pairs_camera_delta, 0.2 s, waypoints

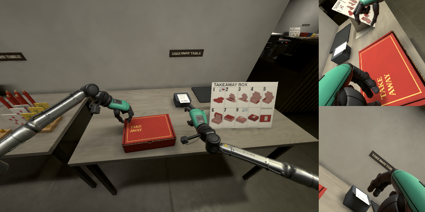R 160 56 627, -10 8 99, -9 -99 7, 48, tips 15 14 124, 23 78 125, 6 77 125, -10 40 66, -21 39 60. L -178 76 591, -1 77 63, -94 22 -28, 12, tips 15 -33 125, 24 -60 125, 6 -60 125, -10 -40 66, -21 -39 59. Base. Head -5 35. Camera 1367, 1 -78 -63

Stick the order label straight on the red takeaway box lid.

R: position x=+36 y=-12 z=+65 rotation rx=+12.4 ry=-0.1 rz=+2.3 grip=-13 thumb thumb_x=+0 thumb_y=+6 thumb_z=+0 index index_x=+0 index_y=-8 index_z=+0 middle middle_x=+0 middle_y=-7 middle_z=+0 little little_x=-1 little_y=+0 little_z=+0 | L: position x=+1 y=+0 z=+0 grip=-1 thumb thumb_x=+0 thumb_y=+0 thumb_z=+0 index index_x=+1 index_y=+0 index_z=+0 middle middle_x=+0 middle_y=+0 middle_z=+0 ring ring_x=+0 ring_y=+0 ring_z=+0 little little_x=+0 little_y=+0 little_z=+0 | base forward=+1 left=+0 turn_left=+0.0 | head pan=+0.2 tilt=+0.0
